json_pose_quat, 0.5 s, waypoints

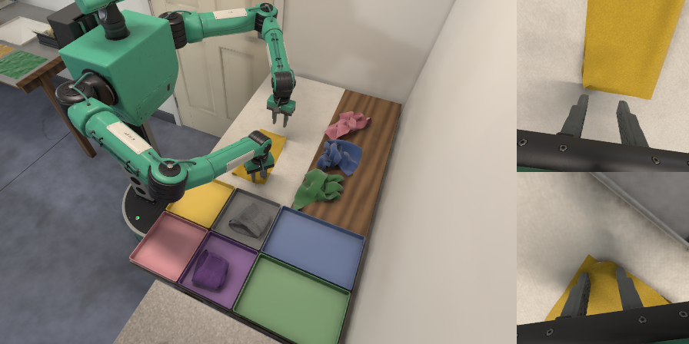R 582 -16 15, 0 0 -100, -71 -71 0, 34. L 564 240 97, 0 0 -100, -100 0 0, 38. Base. Camera 894 -695 1013, -26 56 -79, 91 42 0
{"right": {"position": [0.582, -0.016, 0.015], "rotation": [0.001, -0.924, 0.382, 0.003], "gripper": 0.034}, "left": {"position": [0.564, 0.240, 0.097], "rotation": [0.001, 0.706, -0.708, 0.000], "gripper": 0.038}, "base": [0.000, 0.000, 0.000]}

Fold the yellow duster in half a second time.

{"right": {"position": [0.582, -0.017, 0.011], "gripper": 0.031}}
